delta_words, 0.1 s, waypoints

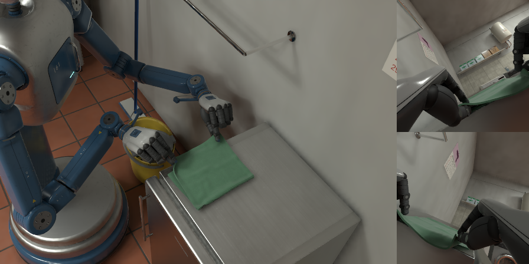R -43 1285 990, 73 56 -40, 36 -81 -47, 0, tips 18 60 176, 24 73 178, 9 64 89, -14 61 79, -31 60 72. L 136 1292 1111, 27 55 -79, -29 83 48, 0, tips 22 -45 176, 25 -65 176, 9 -64 90, -14 -61 80, -31 -59 73. Camera 2176, 3 75 66, 100 -4 0

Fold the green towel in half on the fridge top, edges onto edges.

R left 1 tipaway 0t507527489i506472487m500499500r500500500l501499501 L down 1 away 1 tipaway 0t502475492i503521489m500500501r500500500l500500500
